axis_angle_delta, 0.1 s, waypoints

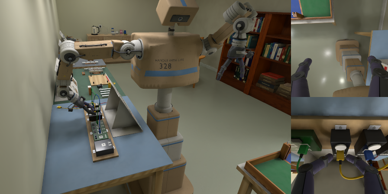R -79 -476 71, -3 69 -72, -100 1 4, 29, tips 0 -23 146, 0 23 147. L 380 152 417, 0 0 -100, 0 -100 0, 126, tips 0 75 146, 0 -74 147. Base. Camera 1051 -572 705, -84 34 -43, 36 93 4

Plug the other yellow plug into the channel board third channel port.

right position: 0.3 -3.6 2.6; rotation: -0.84 -0.55 0.01 1.8; gripper: 2.8; thumb: 0.0 0.0 0.0; index: 0.0 0.0 -0.1
left position: 0.0 0.0 0.0; rotation: -0.73 -0.68 0.00 0.1
base: 0.0 0.0 0.1
